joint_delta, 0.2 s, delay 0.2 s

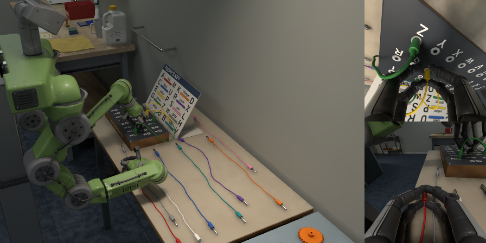R joints -1 -39 60 72 110 -121 42, 341 39 27, -14 92 -37, 99 14 0, 0, tips 18 -5 147, 18 5 147, -18 6 146, -18 -11 147. L joints 1 -29 63 93 32 -127 -21, 490 260 82, 41 23 -88, -50 86 -1, 13, tips 18 15 147, 18 -14 147, -18 -4 146, -18 14 147. Torso joints 628. Base. Camera -111 -1356 1051, 40 78 -49, 89 -45 1

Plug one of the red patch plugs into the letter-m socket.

R500501497499496502496500t500515492i500477487m500478488r500526487 L495506533475515460546508t500504500i500496500m500479500r500506500 B500500500
